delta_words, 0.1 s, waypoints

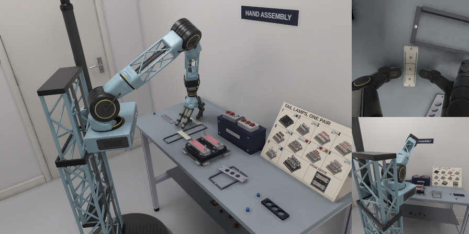R 28 926 1737, 0 100 1, -78 0 -63, 39, tips 0 -32 158, 30 123 158, 0 30 160, -30 122 159. Base. Camera 936, -5 46 89, 99 10 0

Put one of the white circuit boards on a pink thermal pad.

R down 8 near 1 tipright 1t500500500i500501499m500500500r500503497 B500500500
